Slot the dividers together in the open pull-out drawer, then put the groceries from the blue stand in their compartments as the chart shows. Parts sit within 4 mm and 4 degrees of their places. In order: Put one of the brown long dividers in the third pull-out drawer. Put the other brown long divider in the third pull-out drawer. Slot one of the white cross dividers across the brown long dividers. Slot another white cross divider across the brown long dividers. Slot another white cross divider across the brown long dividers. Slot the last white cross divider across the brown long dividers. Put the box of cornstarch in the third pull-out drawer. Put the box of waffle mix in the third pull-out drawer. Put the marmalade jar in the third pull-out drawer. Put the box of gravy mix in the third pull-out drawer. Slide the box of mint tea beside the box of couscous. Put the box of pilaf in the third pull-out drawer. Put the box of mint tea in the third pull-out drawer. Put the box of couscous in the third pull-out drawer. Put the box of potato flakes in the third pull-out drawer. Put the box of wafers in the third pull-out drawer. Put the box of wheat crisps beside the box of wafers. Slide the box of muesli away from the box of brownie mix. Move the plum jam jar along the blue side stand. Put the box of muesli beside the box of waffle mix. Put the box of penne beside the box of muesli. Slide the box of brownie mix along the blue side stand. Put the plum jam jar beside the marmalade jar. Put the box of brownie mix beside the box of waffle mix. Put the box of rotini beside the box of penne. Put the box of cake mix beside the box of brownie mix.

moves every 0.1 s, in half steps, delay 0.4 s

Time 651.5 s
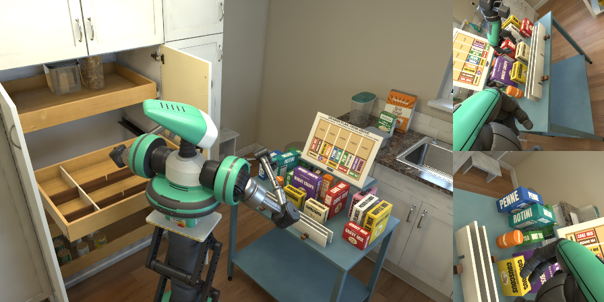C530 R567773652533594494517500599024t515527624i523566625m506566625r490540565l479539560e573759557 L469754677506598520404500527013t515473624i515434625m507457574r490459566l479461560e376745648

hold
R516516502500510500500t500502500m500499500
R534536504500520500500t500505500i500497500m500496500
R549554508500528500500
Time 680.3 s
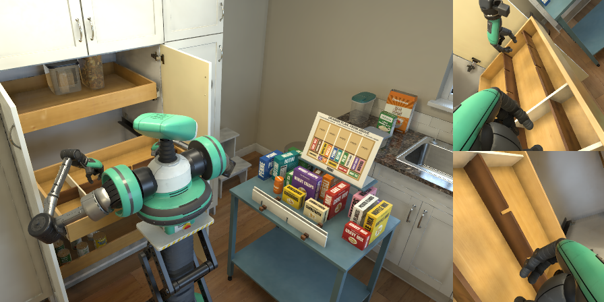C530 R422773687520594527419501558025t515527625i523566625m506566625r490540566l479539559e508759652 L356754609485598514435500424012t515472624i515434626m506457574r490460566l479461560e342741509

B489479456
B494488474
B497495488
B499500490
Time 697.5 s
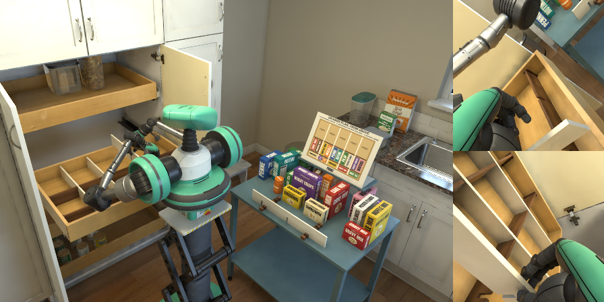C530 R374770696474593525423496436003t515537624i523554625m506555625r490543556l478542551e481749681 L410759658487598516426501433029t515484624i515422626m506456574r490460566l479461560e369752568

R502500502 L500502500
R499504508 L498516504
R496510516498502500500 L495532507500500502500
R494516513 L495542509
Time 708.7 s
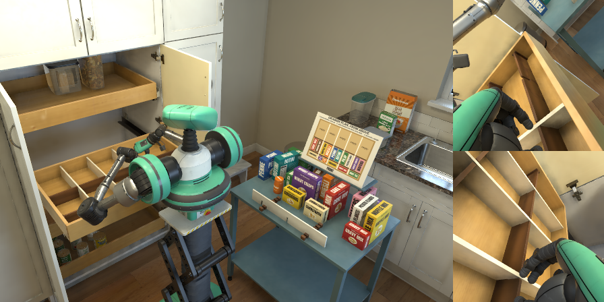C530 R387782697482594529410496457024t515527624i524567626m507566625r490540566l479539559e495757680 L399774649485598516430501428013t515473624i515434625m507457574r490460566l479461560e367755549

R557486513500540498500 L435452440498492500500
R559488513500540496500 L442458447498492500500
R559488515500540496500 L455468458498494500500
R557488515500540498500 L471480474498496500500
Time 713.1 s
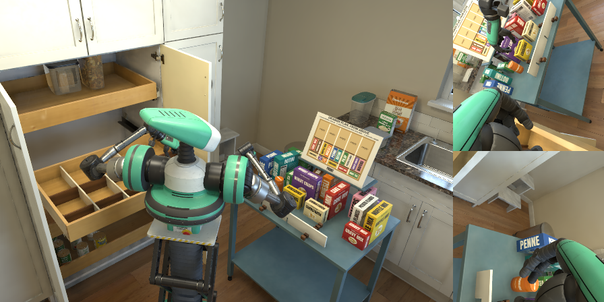C530 R543773666534594503491500600024t515527624i524567626m507566625r490540566l479539559e573759578 L441754664499598521400499500013t515473624i515434625m507457574r490460566l479461560e354738607

B519500444
B516500455
B511500467
B506500481
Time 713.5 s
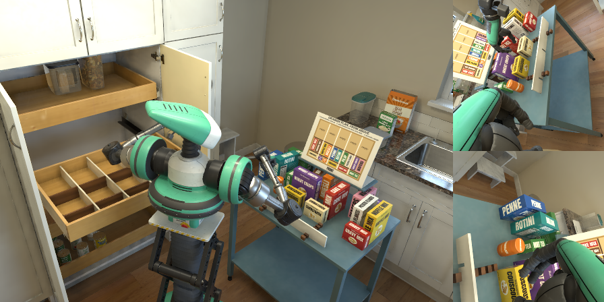C530 R566773658533594496513500599024t515527624i524567626m507566625r490540566l479539559e576759564 L467754677504598520402499522013t515473624i515434625m507457574r490460566l479461560e369738641

hold
hold
hold
hold
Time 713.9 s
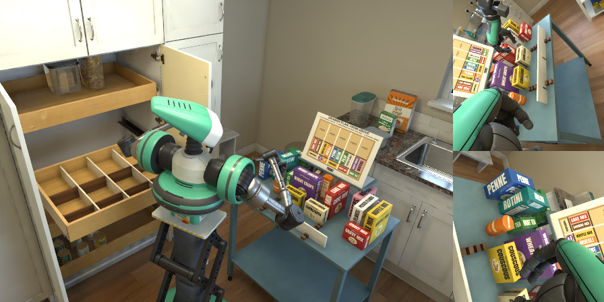C530 R579773651533594492525500597024t515527624i524567626m507566625r490540566l479539559e577759556 L482754682506598520406499533013t515473624i515434625m507457574r490460566l479461560e382738660

hold
hold
hold
hold
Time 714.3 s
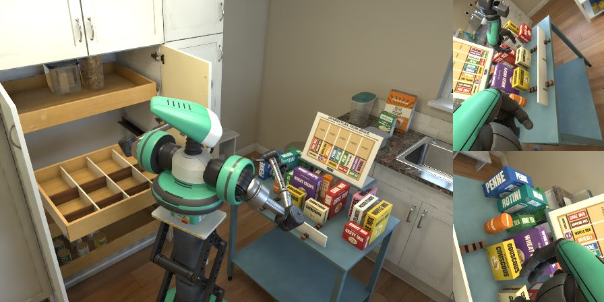C530 R579773650533594492525500597024t515527624i524567626m507566625r490540566l479539559e577759555 L482754682507598520406500533013t515473624i515434625m507457574r490460566l479461560e383738661

R507516495500508500500t500503500i500497500m500498500
R515534492500518500500t500505499i500496499m500497499
R523554489500528500500t500502500i500498500m500498500
R528562485500534500500
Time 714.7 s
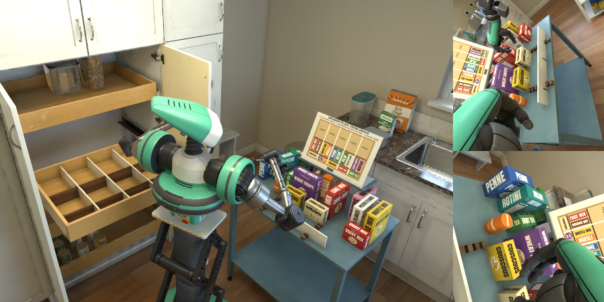C530 R579773650533594492525500597024t515527624i524567626m507566625r490540566l479539559e577759555 L482754682506598520406499533013t515473624i515434625m507457574r490460566l479461560e383738661

R528566483500536500500
R528566483500536498500
R528568485498536498500
R528568485498534500500
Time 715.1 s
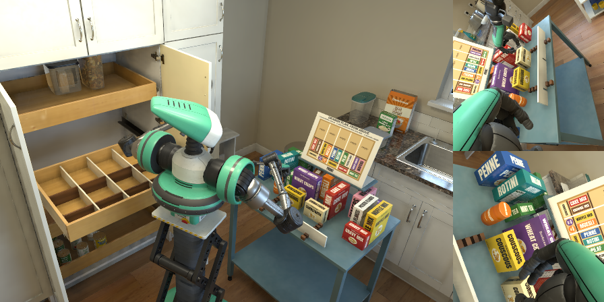C530 R582781648531594487538500592019t515530624i524564625m507564625r490540566l479539559e576761553 L482754682506598520406500533013t515473624i515434625m507457574r490460566l479461560e383738661

R528570485500532500500
R526570487500528498500
R517564492500520498500
R506550497
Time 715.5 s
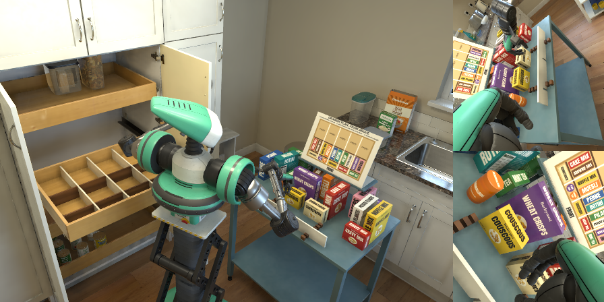C530 R588795644527594479561500580019t515530624i524564626m507564625r490540566l479539559e572765552 L482754682506598520406499533013t515473624i515434625m507457574r490460566l479461560e383738661

R502528498
R500510498500500500500
hold
hold
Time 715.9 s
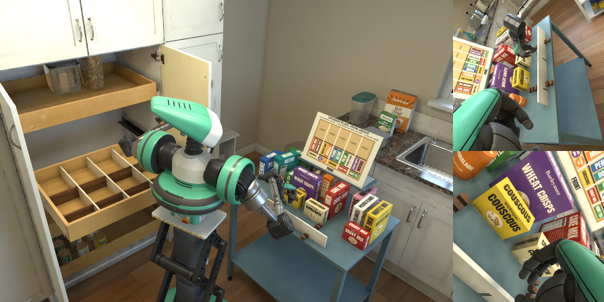C530 R592808642523594475573500568019t515530624i524564626m507564625r490540566l479539559e568768552 L482754682506598520406499533013t515473624i515434625m507457574r490460566l479461560e383738661

R500516500
R500534500
R500544500
R500540500
R500536500
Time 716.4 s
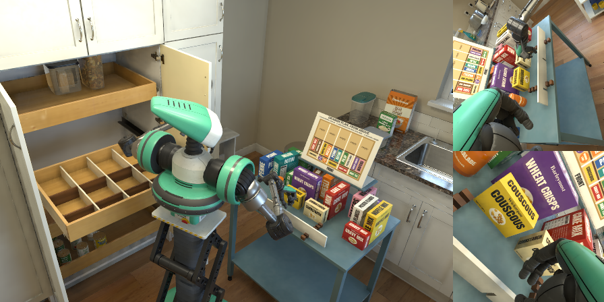C530 R592811642523594475573500568019t515530624i524564626m507564625r490540566l479539559e567769552 L482754682506598520406499533013t515473624i515434625m507457574r490460566l479461560e383738661

R500532500
R500518500
hold
R500500500
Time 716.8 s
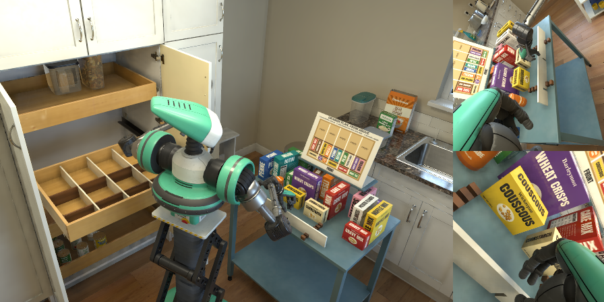C530 R592818642523594474573500568019t515530624i524564626m507564625r490540566l479539559e565770552 L482754682506598520406499533013t515473624i515434625m507457574r490460566l479461560e383738661

hold
Rt500503500i500496500m500497500
Rt500505500i500494500m500495500
Rt500505500i500494500m500494500
Rt500505500i500493500m500494500
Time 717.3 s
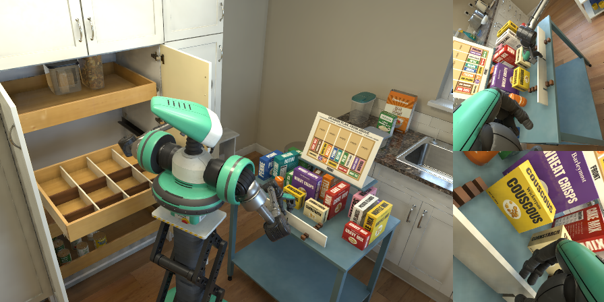C530 R592823642523594475573500568019t515530624i524564626m507564625r490540566l479539559e564771552 L482754682506598520406499533013t515473624i515434625m507457574r490460566l479461560e383738661

Rt500505500i500493500m500494500
Rt500505500i500493500m500494500
Rt500504499i499496499m499498499
Rt501511496i498494497m499496497r500500498l500500499
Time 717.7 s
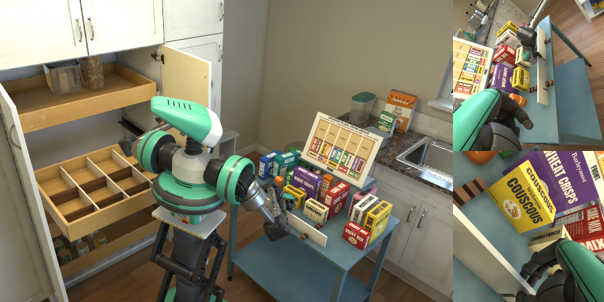C530 R592823642523594475573500568009t515534625i524558626m507558626r490540566l479539559e564771552 L482754682506598520406499533013t515473624i515434625m507457574r490460566l479461560e383738661

Rt502518493i497492496m499494496r500500497l500500497
Rt502519493i498491496m500493496
Rt502519493i498490496m500492496r500500497l501500497
Ri498489496r500500497
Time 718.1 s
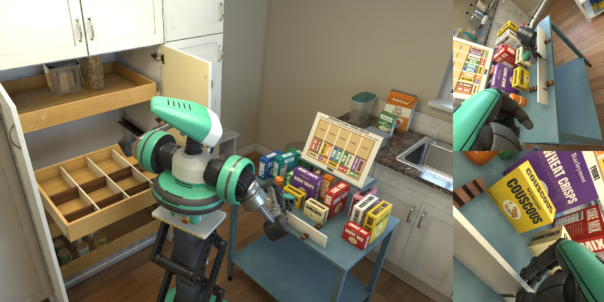C530 R592823642523594475573500568005t515535625i524554627m506555626r490540566l479539559e564771552 L482754682507598520406500533013t515473624i515434625m507457574r490460566l479461560e383738661

Rm499492496l501501498
Rr500500497l500500498
R498494500
R498476500r500501497l500500498e510492497
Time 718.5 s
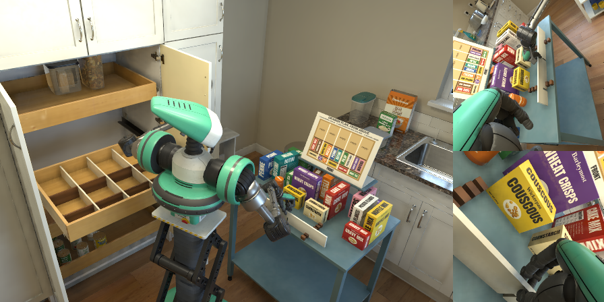C530 R592823642523594475573500568003t515537624i524554626m507555625r490540562l479539556e564771552 L482754682506598520406499533013t515473624i515434625m507457574r490460566l479461560e383738661

R500454500
R500428500
R498410500r499501498l500501499
R487400505500492500500
R477404509500484500500
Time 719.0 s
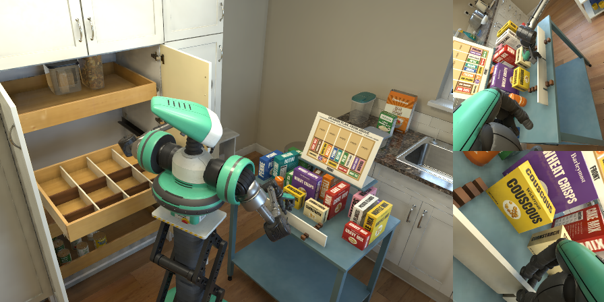C530 R592821642523594475573500568003t515537625i525554626m507555625r490540559l479540553e565771552 L482754682506598520406499533013t515473624i515434625m507457574r490460566l479461560e383738661

R464422518500474500500r500502499l500501499
R453442523500466500500
R447456524500462500500
R447460526500460500500e513488508
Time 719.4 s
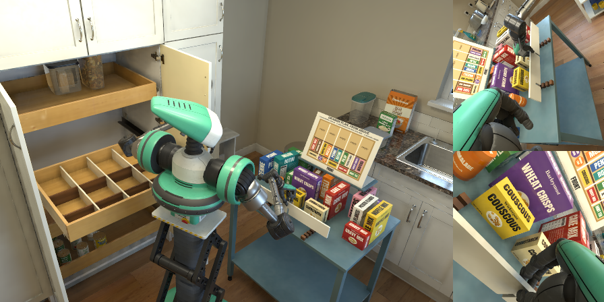C530 R591805642524594476572500569003t515537625i525554626m507555625r490542557l478541552e568768552 L482754682506598520406499533013t515473624i515434625m507457574r490460566l479461560e383738661

R447462526500460500500
R447462526500462500500
R447462524502462500500
R445462524502462500500
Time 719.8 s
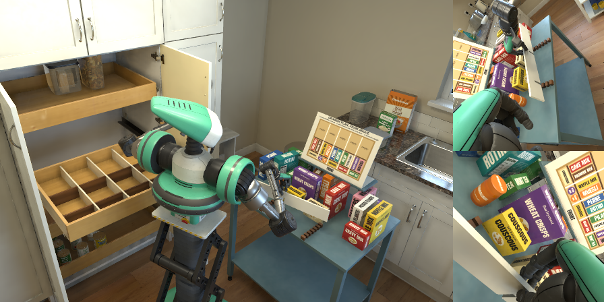C530 R583792647529594482555499583003t515537625i525554626m507555625r490543556l478542551e570766554 L482754682506598520406499533013t515473624i515434625m507457574r490460566l479461560e383738661

R447462524500462500500
R447460524500460502500
R449460524500460502500
R447462524502462500500
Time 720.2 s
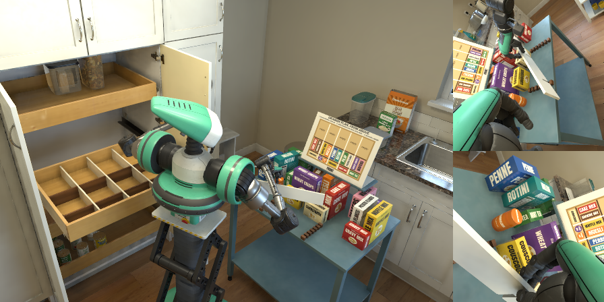C530 R572784652533594491530499595003t515537625i525554626m507555625r490543556l478542551e572764557 L482754682506598520406499533013t515473624i515434625m507457574r490460566l479461560e383738661

R449462524502462500500
R451464522500464500500
R461468520500470502500
R470478515500478502500
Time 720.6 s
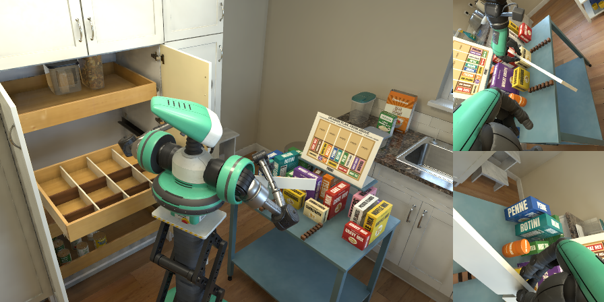C530 R561777658534594500503499600003t515537625i525554626m507555625r490543556l478542551e573763561 L482754682506598520406499533013t515473624i515434625m507457574r490460566l479461560e383738661

R485488508
R494494501500496500500
hold
hold
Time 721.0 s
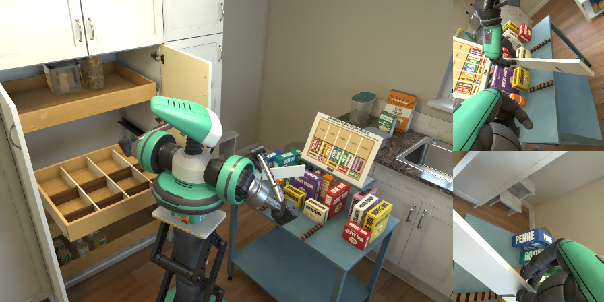C530 R551770663533594509478498598003t515537625i525554626m507555625r490543556l478542551e573761567 L482754682506598520406499533013t515473624i515434625m507457574r490460566l479461560e383738661

hold
B497500505
B491499515
B485498528
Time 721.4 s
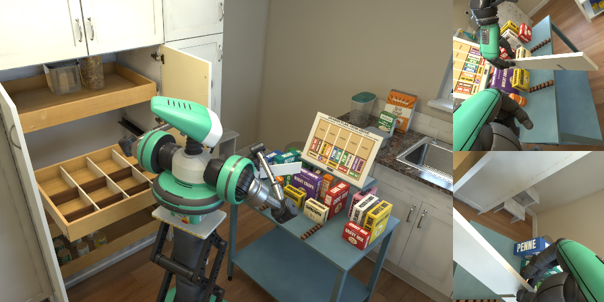C530 R549768664532594510473499596003t515537625i525554626m507555625r490543556l478542551e573761569 L482754682506598520406499533013t515473624i515434625m507457574r490460566l479461560e383738661

B479497539
B473497549
B467496558
B463495566
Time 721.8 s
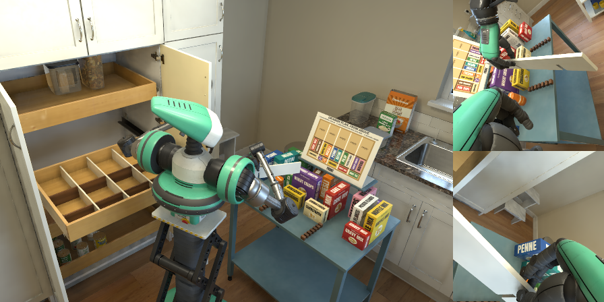C530 R548769665532594511472499596003t515537625i525554626m507555625r490543556l478542551e573761569 L480754682506598520405499532013t515473624i515434625m507457574r490460566l479461560e381738658

B459494573
B456493578
Rt503519493m499492497 B454493582
B453493584
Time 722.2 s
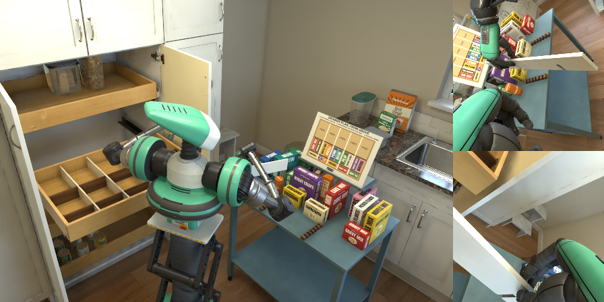C530 R531768664530594515459499591003t515537625i525554626m507555625r490543556l478542551e569761573 L462754672503598520402499519013t515473624i515434625m507457574r490460566l479461560e367738636

B453493584
B454492582
B457493578
B460494573
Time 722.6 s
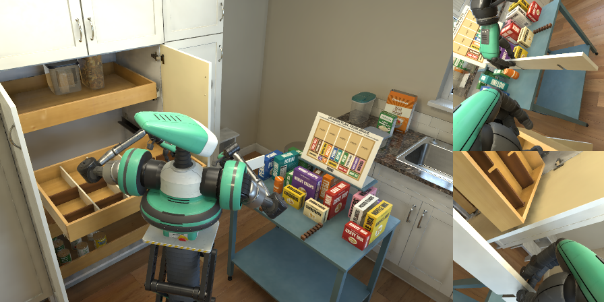C530 R505768658527594521441499580003t515537624i525554626m507555625r490543556l478542551e562761578 L436754650499598521400500497013t515473624i515434625m507457574r490460566l479461560e351738595

B463495567
B467495559
R500500502 B472496549
B478498538
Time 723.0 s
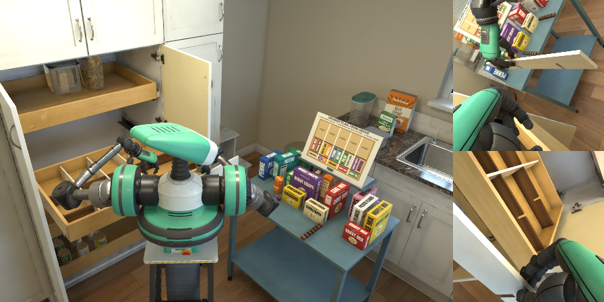C530 R479768645521594527423499564003t515537625i525554626m507555626r490543556l478542551e553761581 L414754622494598520403500474013t515473624i515434625m507457574r490460566l479461560e344738549

B485499528
B492499516
B498499507
B504500503
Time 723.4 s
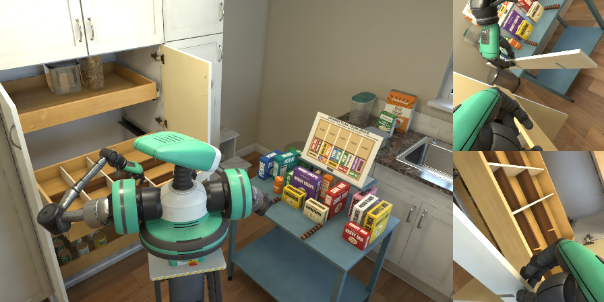C530 R463768632516594530414498550003t515537625i525554626m507555626r490543556l478542551e547761581 L402754598491598519409500458013t515473624i515434625m507457574r490460566l479461560e346738514

B511499506
B518498511
B524498516
B529498519
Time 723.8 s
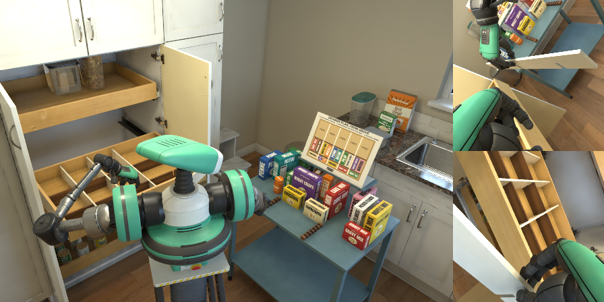C530 R458768628514594531411498545003t515537625i525554626m507555626r490543556l478542551e544761582 L399754590490598518412500453013t515473624i515434625m507457574r490460566l479461560e348738504

B534497522
B538497525
B541497527
B543497529
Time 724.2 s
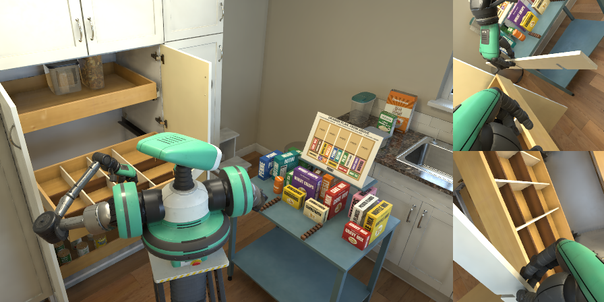C530 R453768634513594532410498543003t515537625i525554626m507555626r490543556l478542551e541761590 L396753594489598518413500450013t515473624i515434625m507457574r490460566l479461560e347738507

B545497530
B545497530
B544497529
Rt504519493m499491495 B542497528
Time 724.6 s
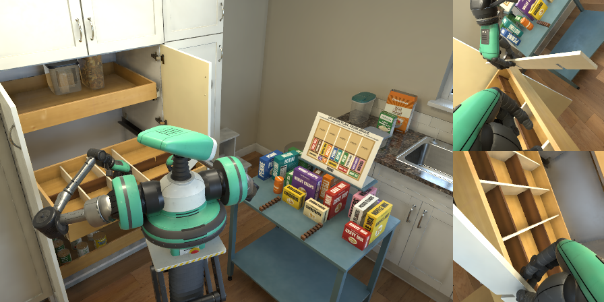C530 R441768647511594532407498537003t515537625i525554626m507555626r490543556l478542551e531761609 L386754604488598517417499445013t515473624i515434625m507457574r490460566l479461560e343738513

B539497526
B535497523
B530497520
B525498517
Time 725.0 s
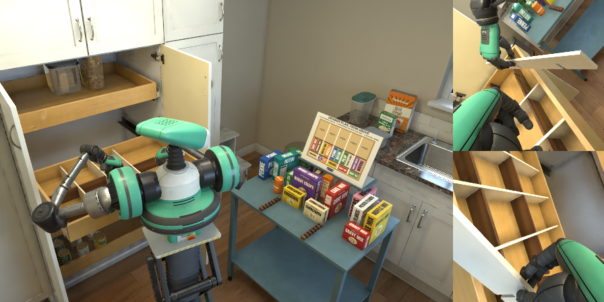C530 R425768662508594533404499529003t515537625i525554626m507555626r490543556l478542551e518761632 L374754615487598516422499438013t515473624i515434625m507457574r490460566l479461560e339738520

B520498513
B514499509
hold
hold
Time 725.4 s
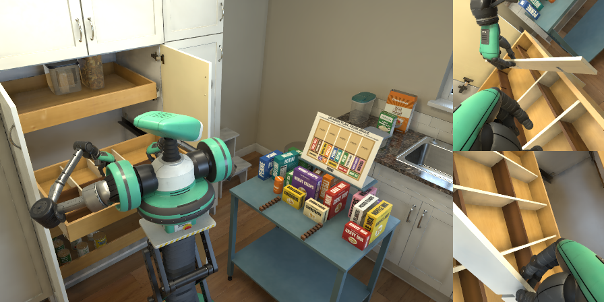C530 R411768673506594533402499522003t516536625i525554626m507554625r490543556l478542551e506761649 L363754622486598515426499433013t515473624i515434625m507457574r490460566l479461560e335738525

hold
hold
hold
hold
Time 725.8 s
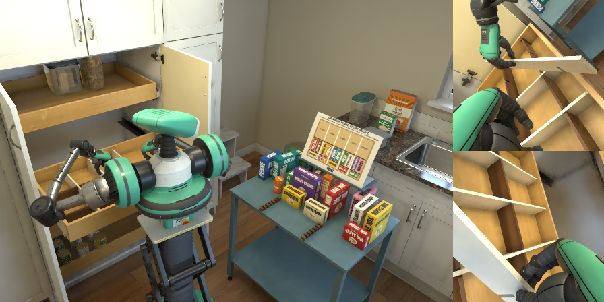C530 R405769678505594533402499519003t516536625i525554626m507554625r490543556l478542551e501761656 L359754626485598514428499431013t515473624i515434625m507457574r490460566l479461560e333738527

R498500518500490500500 L520502518t500504500i500495500
R498498532500480500500 L544504535t500510500i500489500
R498498550500472502500 L568506554t500510500
R499500560502466502500 L579506564500502500500
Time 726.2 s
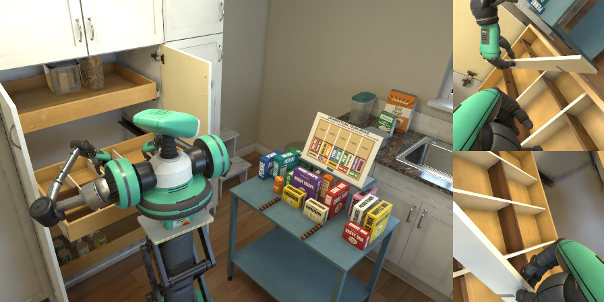C530 R405768677505594534402498519003t516536625i525554626m507554625r490543556l478542551e501761656 L359754625485598515428500431013t515473624i515434625m507457574r490460566l479461560e334738527

R498502566502462502500 L584506570
R496500566500462502500 L582508570
R495500564500462502500 L583508568
R495500562502462502500 L583508566502502498500
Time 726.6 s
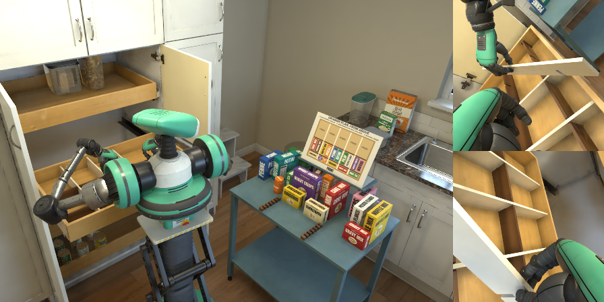C530 R405768682501594534400498508003t516536625i525554626m507554625r490543556l478542551e503759657 L367755631485598514428499431026t515481624i515425625m507457574r490460566l479461560e334742536

R495500562502462502500 L583508566
R497498564502464502500 L583508568
R497500564502464502500 L583508568
R497500564500462502500 L583508568
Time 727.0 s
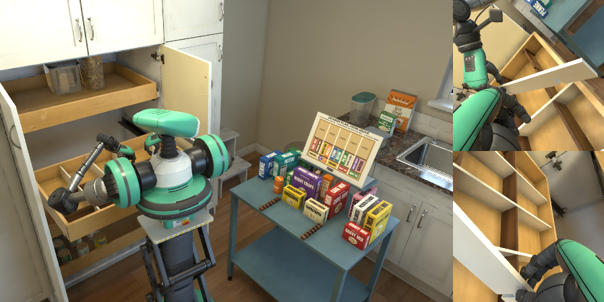C530 R404769696491594533402498481003t516536625i525554626m507554625r490543556l478542551e503754660 L384756645485598514427499431029t515484624i515423625m507457574r490460566l479461560e339747557

R495500564500462502500t502519493m499493496 L583508568
R495498560502466502500 L583508568502502498500
R497500546502472502500 L581506568
R498500534502480500500 L581508568
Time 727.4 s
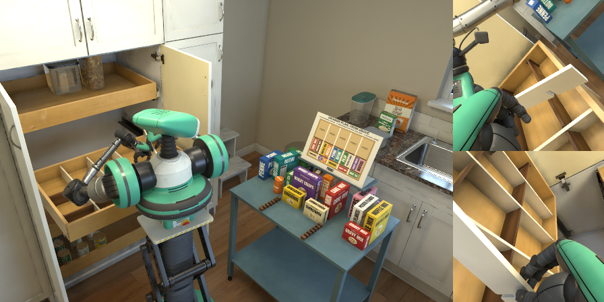C530 R403770709482593531410497457003t516536625i525554626m507554625r490543556l478542551e497750664 L401758659486598514427499432029t515484624i515423625m507457574r490460566l479461560e347748575

R498498518502488500500 L581508568
L577506563504500498500e558472553
L562504552e538462541
L544504537e523462529
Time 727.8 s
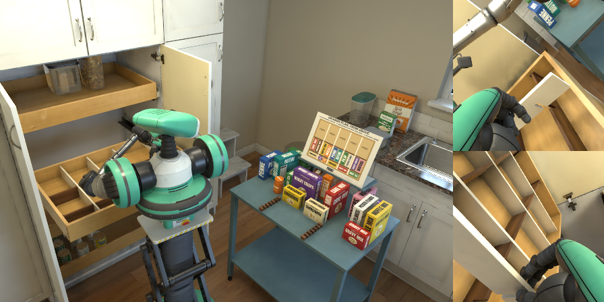C530 R402770722474593525423496437003t516537625i525554626m507555625r490543556l478542551e485742668 L418760673486598514426500433029t515484624i515423625m507457574r490460566l479461560e359746590

R500498498 L522502521e510478515
hold
L498500500
hold
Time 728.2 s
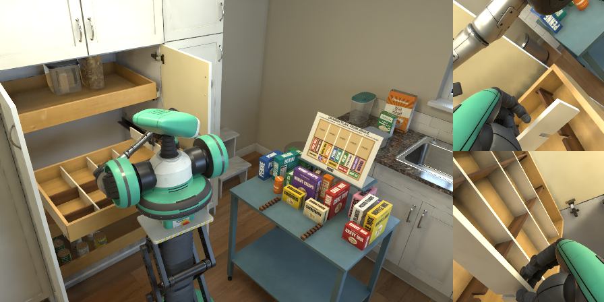C530 R401770724473593524426496433003t516537625i525554626m507555625r490543556l478542551e482739669 L434761685486598515426500433029t515484624i515423625m507457574r490460566l479461560e371740601

R500498500 L500502498500502500500
R497502510498504500500 L504518496e494498497
R492508517496506500500 L509536495e488494497
R490514515496506498500 L506544497e486492496
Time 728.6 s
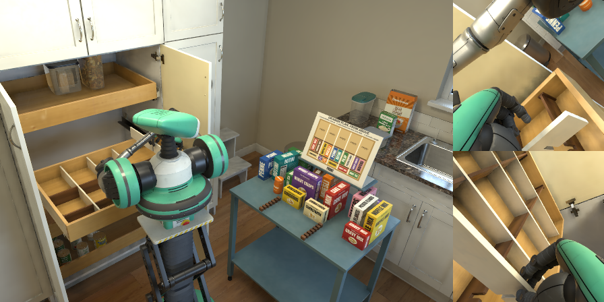C530 R401771724473593525426496433003t516537625i525554626m507555625r490543556l478542551e482739669 L437761688487598516426501433029t515484624i515423625m507457574r490460566l479461560e373737603

R493518509 L502544496e486494496
R498518504 L500540498e493500495
R500518500498500500500 L500534498
R500512498 L502522498
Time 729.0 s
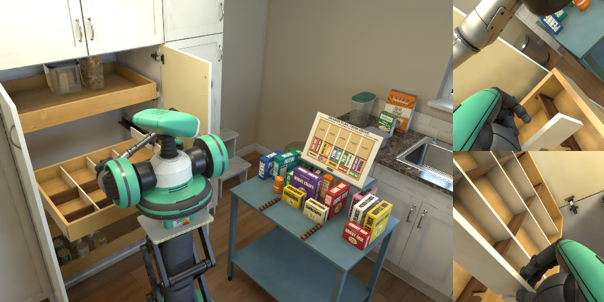C530 R401771726474593524424495435003t516537625i525554626m507555625r490543556l478542551e480738669 L438765687487598516425501433029t515484624i515423625m507457574r490460566l479461560e372737602

hold
hold
hold
Lt501494500i500504500
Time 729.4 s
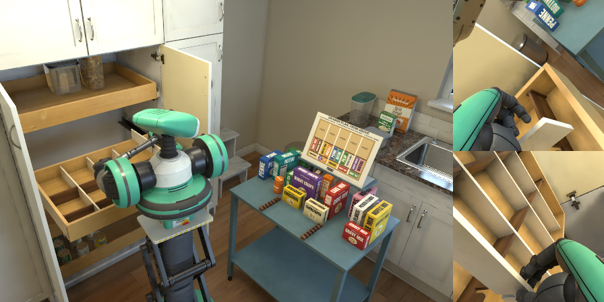C530 R400776727475594523424495436003t516537625i525554626m507555625r490543556l478542551e478737669 L438773687487598516426501433029t515484624i515423625m507457574r490460566l479461560e370737602

hold
Lt500495500i500504500
Lt500496500i500504500
Lt500497500i500504500
